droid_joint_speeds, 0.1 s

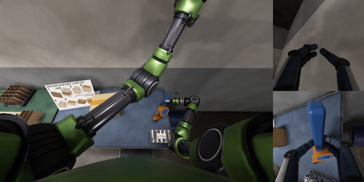R joints 34 2 92 69 -109 63, 491 -286 170, 38 42 -82, 8 -90 -42, 16, tips 0 -17 145, 12 16 145, -12 16 148. L joints -43 74 71 -34 -92 -99, 679 -278 752, 47 -58 -67, 78 62 1, 6, tips 0 12 145, 12 -11 147, -12 -11 146. Torso joints 768. Base. Head 0 57. Camera 105 -3 960, 54 0 -84, 0 -100 0

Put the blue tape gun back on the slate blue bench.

[-0.37, 0.25, -0.42, -0.34, 0.35, 0.26, 0.99, 0.000, 0.000, 0.000, 0.000, 0.000, 0.000, 0.000, 0.000, 0.000, 0.00, 0.00, 0.01, 0.00, 0.00, 0.00, 0.95, 0.000, 0.000, 0.000, 0.000, 0.000, 0.000, 0.000, 0.000, 0.000, 0.000, 0.000, 0.000, 0.00, 0.00, 0.00]
